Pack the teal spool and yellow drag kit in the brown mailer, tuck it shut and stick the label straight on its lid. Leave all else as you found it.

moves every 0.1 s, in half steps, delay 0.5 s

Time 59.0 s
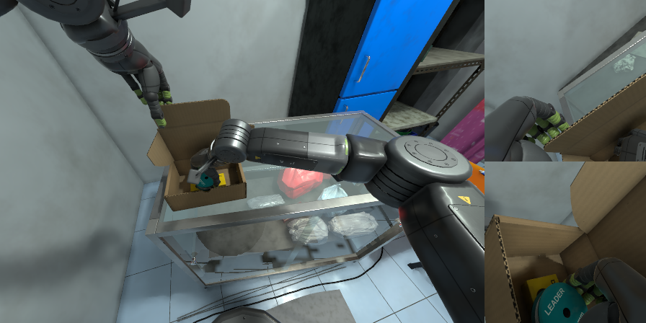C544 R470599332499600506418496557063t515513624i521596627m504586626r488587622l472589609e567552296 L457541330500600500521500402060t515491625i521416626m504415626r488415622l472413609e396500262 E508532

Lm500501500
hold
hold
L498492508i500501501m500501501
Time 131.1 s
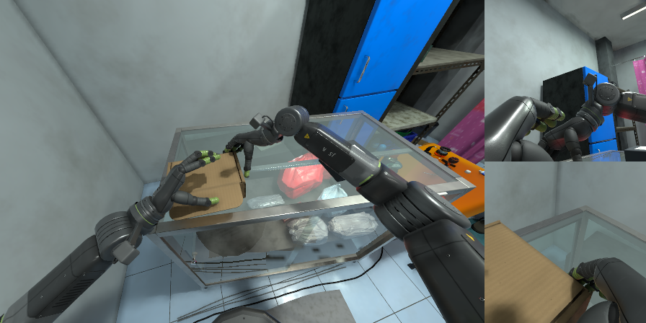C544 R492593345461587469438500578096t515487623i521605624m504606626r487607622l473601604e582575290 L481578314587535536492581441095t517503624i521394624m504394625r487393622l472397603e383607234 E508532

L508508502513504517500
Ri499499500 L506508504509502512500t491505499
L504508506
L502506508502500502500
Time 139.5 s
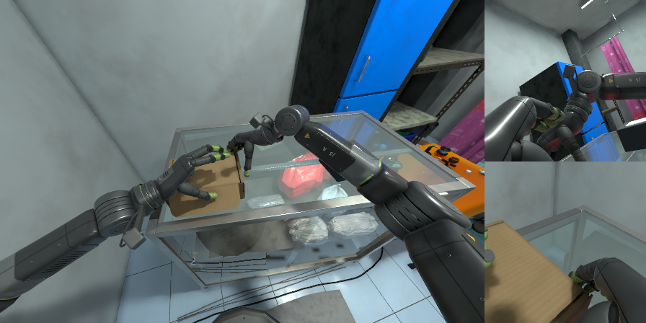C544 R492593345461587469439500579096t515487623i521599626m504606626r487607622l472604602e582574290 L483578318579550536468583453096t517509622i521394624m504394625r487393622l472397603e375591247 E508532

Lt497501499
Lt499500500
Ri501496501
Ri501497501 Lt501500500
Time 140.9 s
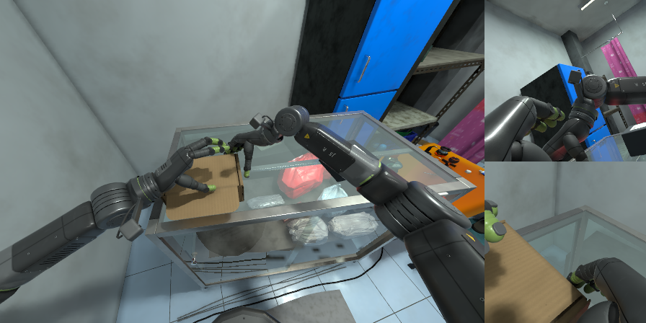C544 R492593344461587469438500578096t515487623i521596626m504606626r487607622l472604602e582575290 L483574320578550537468583454096t514508623i521394624m504394625r487393622l472397603e375589250 E508532

hold
hold
Lt501501500
hold
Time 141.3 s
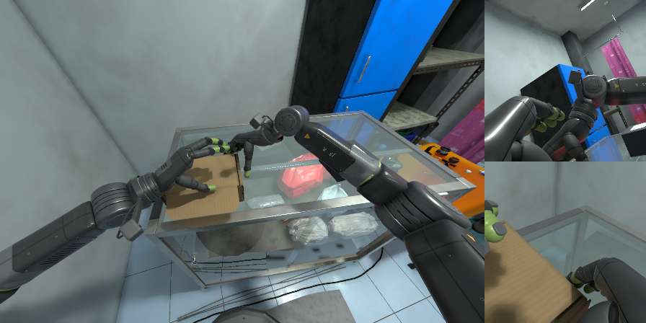C544 R492593344461587469438500578096t515487623i521602626m504606626r487607622l472604602e582575290 L483574320578550537468583455096t515507623i521394624m504394625r487393622l472397603e375589250 E508532

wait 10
Lt499500500
hold
hold
hold
hold
hold
hold
hold
Lt499500500
hold
Lt498500500
hold
hold
hold
hold
L500490492500502500500
L499482486500504500500
L501474484500506500500t499501500
L503472486500506500500
L505466488500506500500t500501500
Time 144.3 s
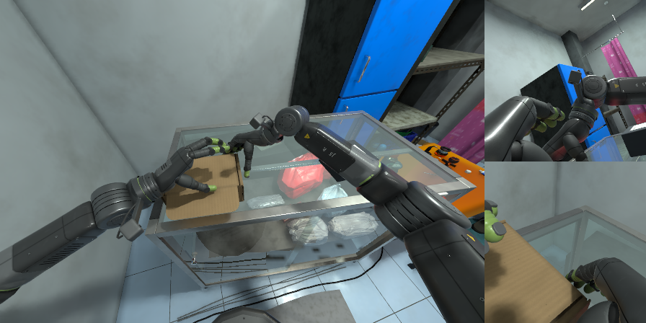C544 R492593344461587469438500578096t515487623i521605624m504606626r487607622l472604602e582575290 L483574320578550537468583454096t516507623i521394624m504394625r487393622l472397603e375589250 E508532

L505462488500506500500
L504458490500506500500t501503500
L504458492t501504500
L504456494500502498500
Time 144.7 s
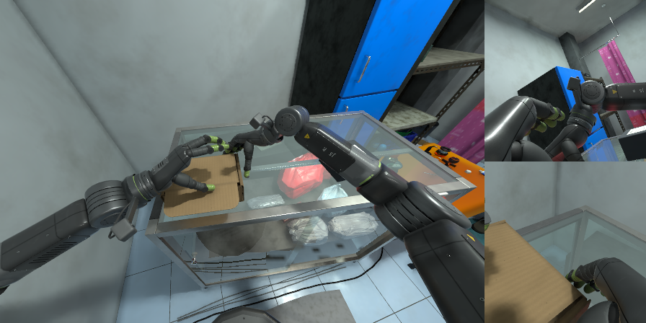C544 R492593344461587469438500578096t515487623i521605624m504606626r487607622l472604602e582575290 L483571318579550534467583455096t515507623i521394624m504394625r487393622l472397603e373585250 E508532

L506456496500502498500
L506456498
L504454500
L502452502
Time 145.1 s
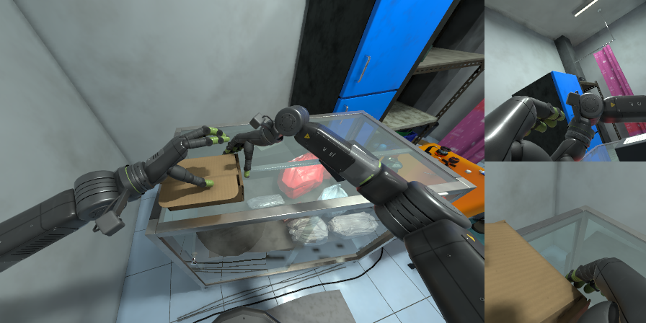C544 R492593344461587469438500578096t515487623i521605624m504606626r487607622l472604602e582575290 L483562317581550531465583456096t515511623i521394624m504394625r487393622l472397603e371577253 E508532

L500452506
L503456512
L503460514
L502474510
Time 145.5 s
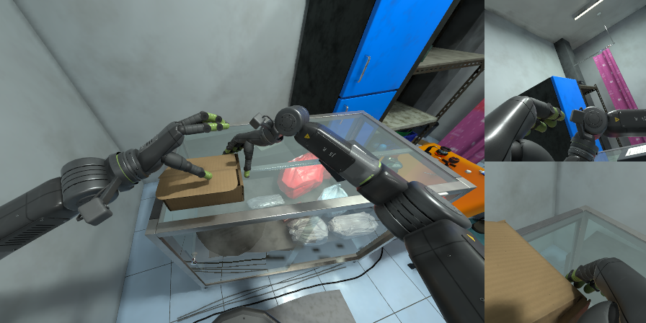C544 R492593344461587469438500578096t515487623i521605624m504606626r487607622l472604602e582575290 L484555316581550530465583457096t515512623i521394624m504394625r487393622l472397603e371575255 E508532

hold
hold
hold
L504500492500502502500
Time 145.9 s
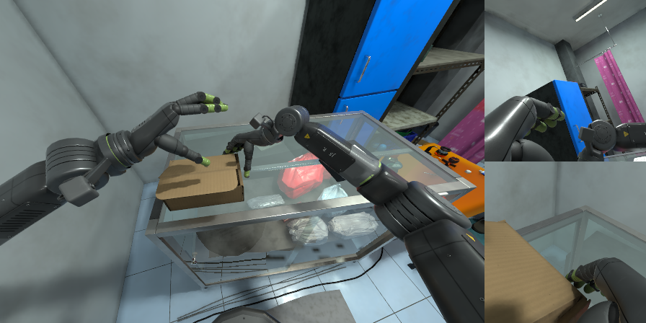C544 R492593344461587469438500578096t515487623i521605624m504606626r487607622l472604602e582575290 L484547319581550530465583457096t515512623i521394624m504394625r487393622l472397603e373573259 E508532

R502498498500500502500 L503504486498504502500
R502498498500500504500 L505508480498508504500
R502498496500500506500 L507512478496512504500
R500500496500500506500 L509516474496514504500
R502500494498500506500 L511518471496514504500
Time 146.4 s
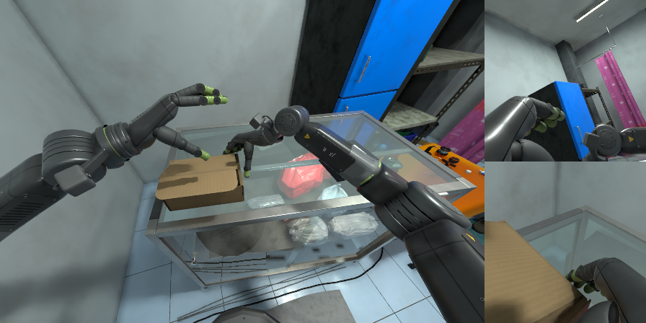C544 R492593344461587469438500578096t515487623i521605624m504606626r487607622l472604602e582575290 L484544319581550530465583457096t515512623i521394624m504394625r487393622l472397603e373572261 E508532

R502500494498500506500 L511520469496514506500
R502500494500500506500 L510522467494516506500
R502500496500500508500 L510526467494514504500
R502500496500500508500 L508530468496514504500
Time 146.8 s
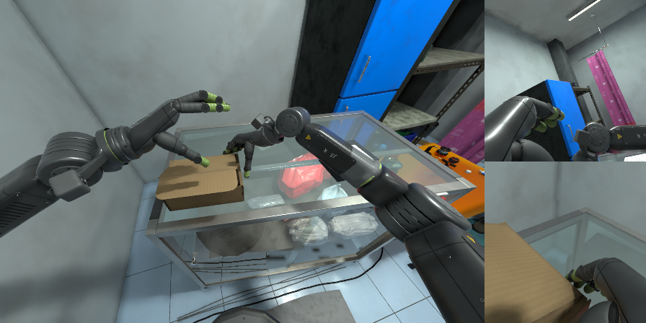C544 R492593344459586469438499578096t515487623i521605624m504606626r487607622l472604602e582575289 L485547316582552524461581457096t515512623i521394624m504394625r487393622l472397603e373571260 E508532

R502500496498500506500 L509530472496512504500
R502500496500500506500 L507530478496512504500
R502500496500500506500 L505528486498508504500
L504526494498506502500
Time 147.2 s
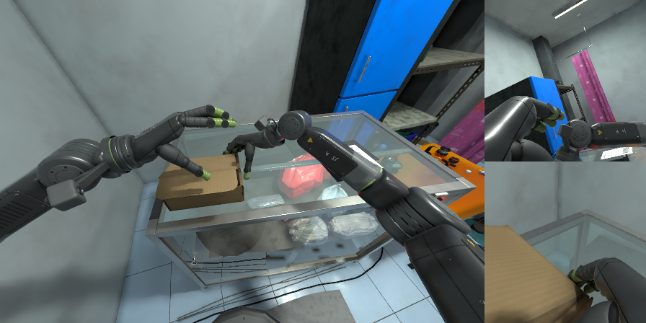C544 R491594343456584468438497578096t515487623i521605624m504606626r487607622l472604602e583577288 L487552310582556514454578459096t515512623i521394624m504394625r487393622l472397603e373573260 E508532

R500498496498500504500 L502520498
R500498496 L502514502500500500500
R500500496500500502500 L502508504
L500506506
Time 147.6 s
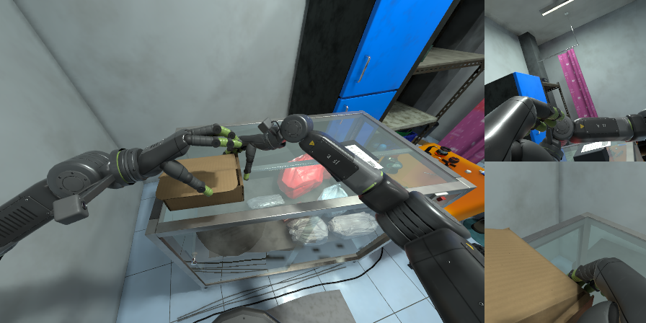C544 R491594343452581468438494578096t515487623i521605624m504606626r487607622l472604602e584580287 L488558305581558505449576461096t515512623i521394624m504394625r487393622l472397603e373577259 E508532

L500504508
L500502508
L500500508
L498500508
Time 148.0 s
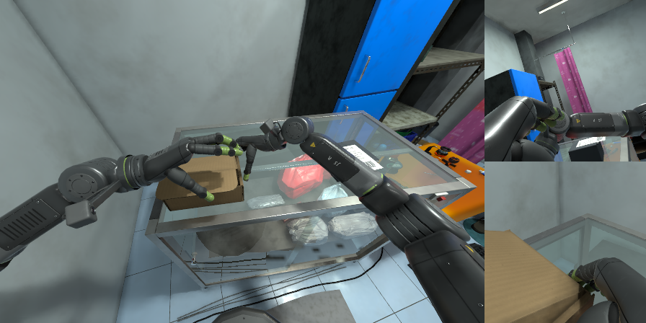C544 R491594343450580467438494578096t515487623i521605624m504606626r487607622l472604602e584581287 L489562305581558504448576461096t515512623i521394624m504394625r487393622l472397603e374580258 E508532

L500500510t498500500
L500500510t497500500
L500500510t495500500
L500500510
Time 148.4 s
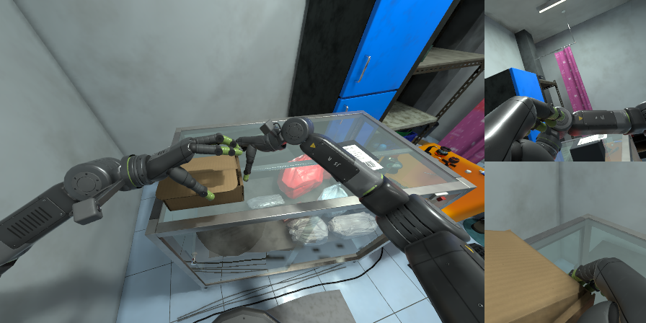C544 R491595343450580467438493578096t515487623i521606624m504606626r487607622l472604602e585581287 L488564307581558504448576461096t516512623i521394624m504394625r487393622l472397603e375582258 E508532

Lt493498500
Ri501498501 Lt492497500
Ri502497501
Lt492496501
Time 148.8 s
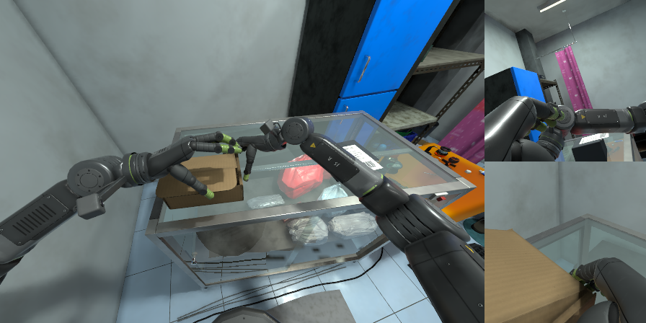C544 R491595343450580467439493579096t515487623i520607624m504606626r487607622l472604602e584581287 L488564309581558504448575461096t519513623i521394624m504394625r487393622l472397603e376583259 E508532

Lt492496501
Ri502496502
Lt492497500
Lt492497500
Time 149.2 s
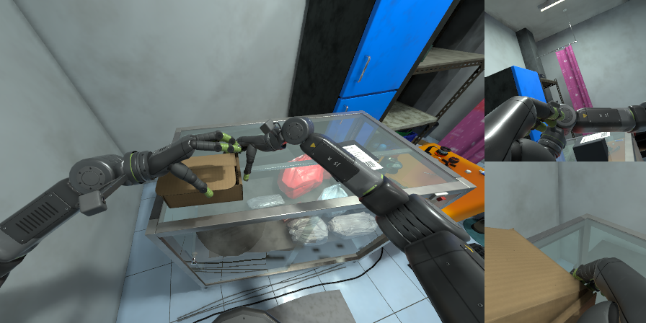C544 R491594343450580467439493579096t515487623i520608623m504606626r487607622l472604602e584581287 L488564310581558504448575460096t518514622i521394624m504394625r487393622l472397603e376584259 E508532

Ri502494502 L502498502
L502498504504500500500t492498500
Ri502494502 L500500508504498500500
L500500510504496500500
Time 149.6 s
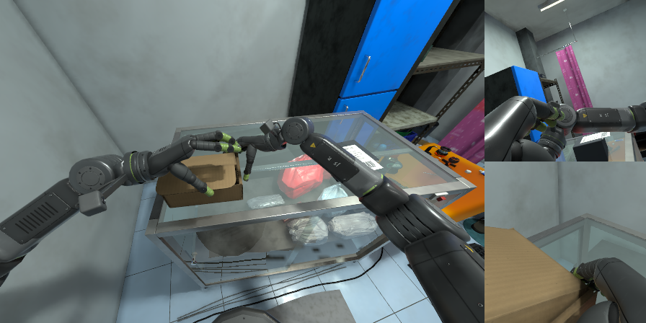C544 R491595343450580467439494579096t515488623i521608623m504606626r487607622l472604602e584581287 L488564310581558504448575460096t516512623i521394624m504394625r487393622l472397603e376583259 E508532

Ri502494502 L501500512504494500500
L501500512504494500500
L501500512504494500500
Ri502494502 L501500512502494500500
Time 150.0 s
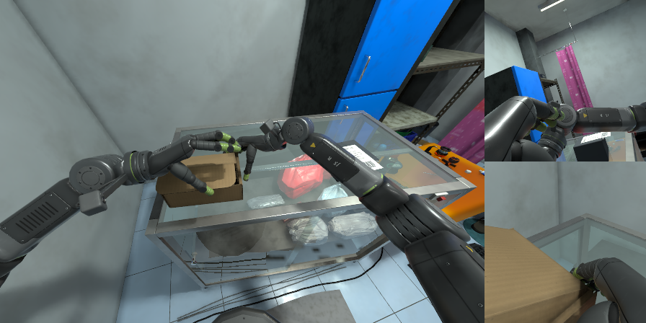C544 R491595343450580467439494579096t515488623i521607624m504606626r487607622l472604602e584581287 L487564310581559504448575460096t516513623i521394624m504394625r487393622l472397603e376584259 E508532

L501500512502494500500t491496500
Ri502493502 L503500512502494502500
Ri502492502 L503498512504494502500
Ri502491502 L502500510504494500500
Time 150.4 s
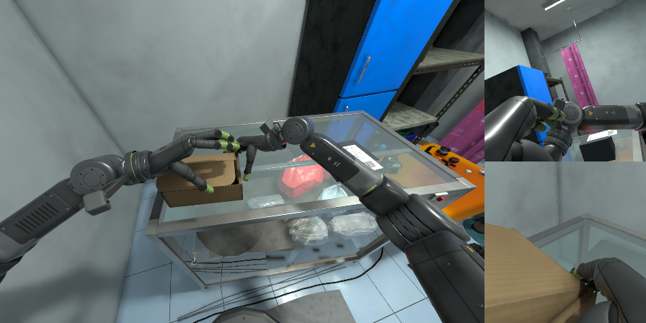C544 R491595343450580467439494579096t515488623i521607624m504606626r487607622l472604602e584581287 L487565312581559508449576459096t516513623i521394624m504394625r487393622l472397603e376583259 E508532

Ri502491503 L500500510504494500500t495497500e498492500
Ri502490503 L502500510502494500500
Ri501488503 L502500510502494500500
Ri501490502 L502502510502494500500
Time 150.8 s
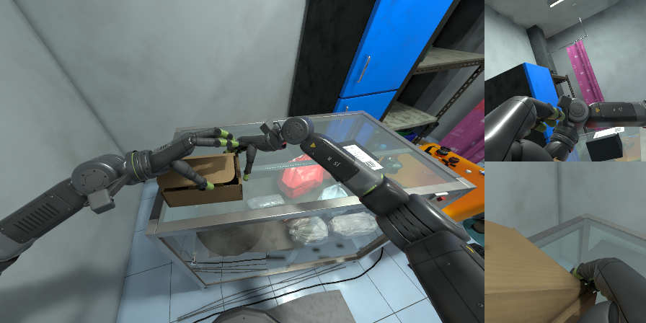C544 R491595343450580467439494579096t515488623i521606624m504606626r487607622l472604602e584581287 L487565315580559511451575457096t513512623i521394624m504394625r487393622l472397603e375581259 E508532

L500500510502494502500t497498500
Ri500492502 L500498510502494502500
Ri500492502 L502500510502496500500
L502498506t498498500
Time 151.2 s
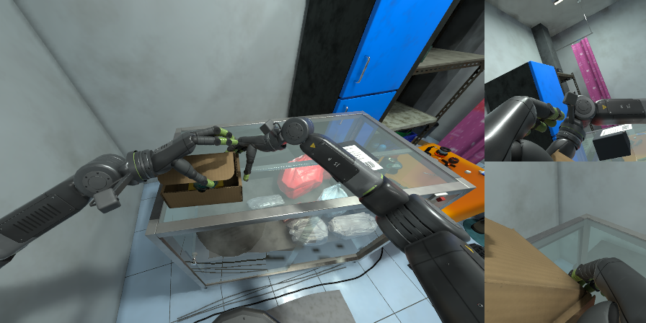C544 R491595343450580468439493579096t515487623i522601625m504606626r487607622l472604602e585581287 L486566317579559515452575455096t512512623i521394624m504394625r487393622l472397603e374579259 E508532

Ri500493501
Ri500494501
Ri500495501 Lt498498500
Lt498498500
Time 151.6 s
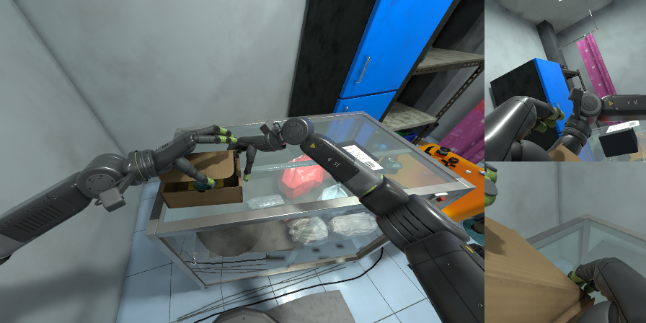C544 R491595343449580468439493579096t515487623i521599626m504606626r487607622l472604602e585581287 L486566319578560519454575453096t513512623i521394624m504394625r487393622l472397603e374577259 E508532

Ri500496501 Lt498497500
Lt497497500
Lt497497500
Ri500496500 Lt497498500
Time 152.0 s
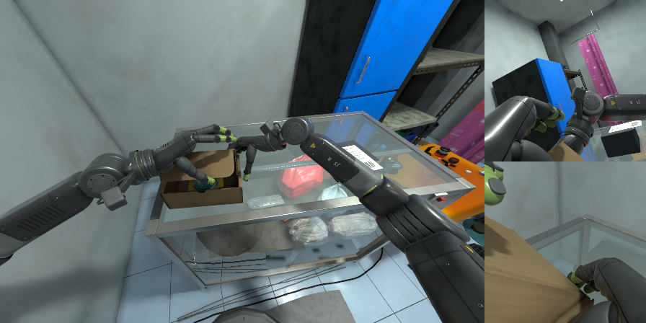C544 R491595343449580468439493579096t515487623i521597626m504606626r487607622l472604602e585581287 L486566320578559519454575453096t514511623i521394624m504394625r487393622l472397603e374577260 E508532

Ri500497500 Lt498499500
hold
Lt498499500
Ri501496501
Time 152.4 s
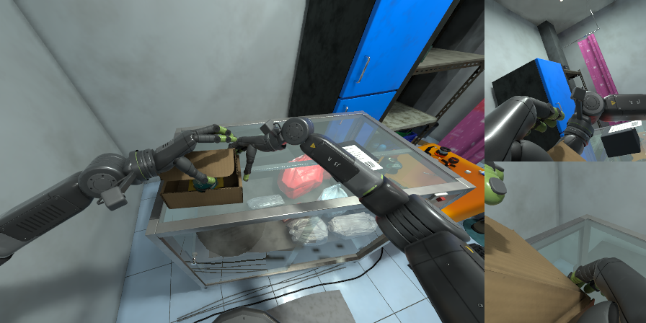C544 R491594343449580468439493579096t515487623i521598626m504606626r487607622l472604602e585581287 L486566320578559519454575453096t514509623i521394624m504394625r487393622l472397603e374577260 E508532

hold
Ri500495501
Ri500494501
hold
Ri500494502
Ri500494502
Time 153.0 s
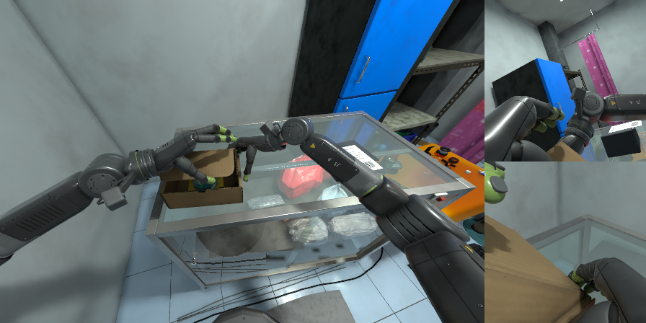C544 R491595343450580467439493579096t515487623i521598626m504606626r487607622l472604602e585581287 L486566320578559519454576453096t515509623i521394624m504394625r487393622l472397603e374577260 E508532

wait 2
Ri501495501
hold
Ri501497500
hold
Ri500498500
hold
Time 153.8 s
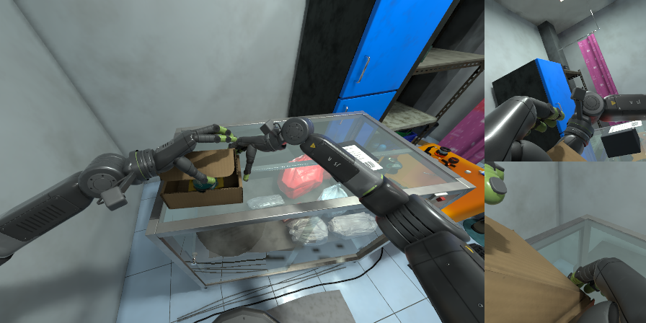C544 R491595343449580468439493579096t515487623i521597627m504606626r487607622l472604602e585581287 L486566320578559519454576453096t515509622i521394624m504394625r487393622l472397603e374577260 E508532

hold
Ri500497501
Ri501496501
hold
Ri501495501
Ri500495501
Ri500494501
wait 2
Ri500494502 L504496496
L504492494
Ri500495501 L504490492
Ri500496500 L504488490
Ri501499500 L503486488
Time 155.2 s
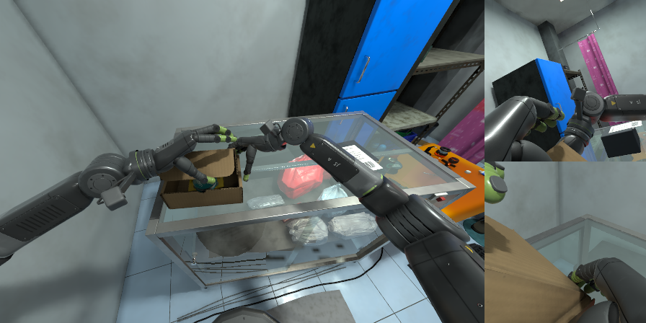C544 R491595343450580467439493579096t515487623i521598626m504606626r487607622l472604602e585581287 L486566320578559519454576453096t515509622i521394624m504394625r487393622l472397603e374577260 E508532

L505482486
L505482486
Ri500499500 L505482488
L506482490
